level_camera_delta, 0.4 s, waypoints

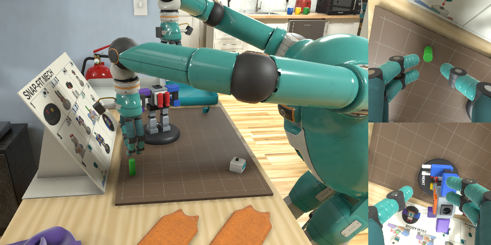R -43 252 1001, 0 100 -2, 56 -2 -83, 44, tips 0 -31 146, 12 30 146, -12 30 146. L -132 379 704, 0 100 0, -46 0 89, 28, tips 0 23 146, 12 -22 146, -12 -22 147. Base. Camera 1302, 0 41 91, 100 -1 0

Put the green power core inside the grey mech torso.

R594570599501472500501t500500500i500500500m500500500 L499504500499500500499t500500499i500500501m500500500
